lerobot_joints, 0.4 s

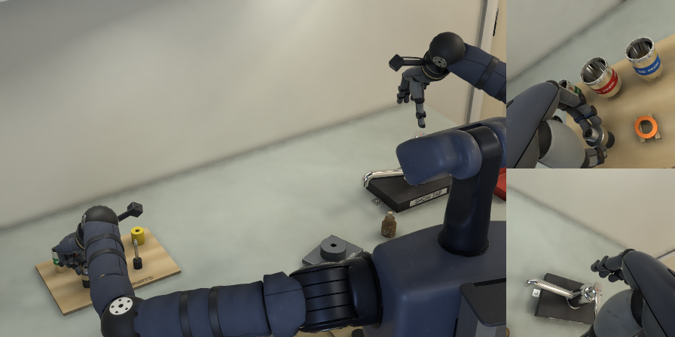R joints 102 34 -75 84 -111 88 -132, 640 -160 1171, 0 0 -100, 100 0 0, 96, tips 15 -12 123, 21 106 124, 4 106 125, -13 107 122, -28 104 102. L joints 44 73 -43 77 56 -58 36, 564 605 908, 0 0 -100, -85 -52 -1, 23, tips 15 -27 125, 24 -64 126, 7 -65 125, -10 -40 66, -21 -39 59. Torso joints 679. Camera -918 562 2101, 82 -19 -54, -23 -97 -1
{"right_j1.pos": 102.1, "right_j2.pos": 33.6, "right_j3.pos": -74.9, "right_j4.pos": 83.7, "right_j5.pos": -110.5, "right_j6.pos": 88.4, "right_j7.pos": -132.4, "right_grip.pos": 100, "right_thumb_x.pos": 15.0, "right_thumb_y.pos": -12.0, "right_thumb_z.pos": 123.1, "right_index_x.pos": 21.1, "right_index_y.pos": 105.7, "right_index_z.pos": 124.2, "right_middle_x.pos": 4.0, "right_middle_y.pos": 106.2, "right_middle_z.pos": 125.3, "right_ring_x.pos": -12.5, "right_ring_y.pos": 106.7, "right_ring_z.pos": 121.6, "right_little_x.pos": -28.1, "right_little_y.pos": 104.4, "right_little_z.pos": 102.2, "left_j1.pos": 43.9, "left_j2.pos": 72.9, "left_j3.pos": -42.9, "left_j4.pos": 77.0, "left_j5.pos": 56.5, "left_j6.pos": -57.9, "left_j7.pos": 36.4, "left_grip.pos": 24, "left_thumb_x.pos": 15.1, "left_thumb_y.pos": -26.8, "left_thumb_z.pos": 124.7, "left_index_x.pos": 23.9, "left_index_y.pos": -64.4, "left_index_z.pos": 125.7, "left_middle_x.pos": 6.7, "left_middle_y.pos": -64.6, "left_middle_z.pos": 125.5, "left_ring_x.pos": -9.7, "left_ring_y.pos": -40.3, "left_ring_z.pos": 66.2, "left_little_x.pos": -20.9, "left_little_y.pos": -39.0, "left_little_z.pos": 59.4, "t1.pos": 679.2}

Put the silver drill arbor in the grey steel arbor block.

{"right_j1.pos": 102.1, "right_j2.pos": 33.6, "right_j3.pos": -74.9, "right_j4.pos": 83.7, "right_j5.pos": -110.5, "right_j6.pos": 88.4, "right_j7.pos": -132.4, "right_grip.pos": 100, "right_thumb_x.pos": 14.9, "right_thumb_y.pos": -11.9, "right_thumb_z.pos": 123.1, "right_index_x.pos": 21.1, "right_index_y.pos": 105.6, "right_index_z.pos": 124.3, "right_middle_x.pos": 3.9, "right_middle_y.pos": 106.2, "right_middle_z.pos": 125.3, "right_ring_x.pos": -12.6, "right_ring_y.pos": 106.7, "right_ring_z.pos": 121.6, "right_little_x.pos": -28.2, "right_little_y.pos": 104.3, "right_little_z.pos": 102.2, "left_j1.pos": 47.4, "left_j2.pos": 74.0, "left_j3.pos": -41.1, "left_j4.pos": 79.3, "left_j5.pos": 57.8, "left_j6.pos": -63.5, "left_j7.pos": 34.7, "left_grip.pos": 6, "left_thumb_x.pos": 17.1, "left_thumb_y.pos": -48.7, "left_thumb_z.pos": 117.7, "left_index_x.pos": 21.8, "left_index_y.pos": -52.4, "left_index_z.pos": 121.6, "left_middle_x.pos": 6.0, "left_middle_y.pos": -53.4, "left_middle_z.pos": 120.2, "left_ring_x.pos": -9.7, "left_ring_y.pos": -40.2, "left_ring_z.pos": 60.8, "left_little_x.pos": -20.1, "left_little_y.pos": -39.0, "left_little_z.pos": 55.3, "t1.pos": 679.3}
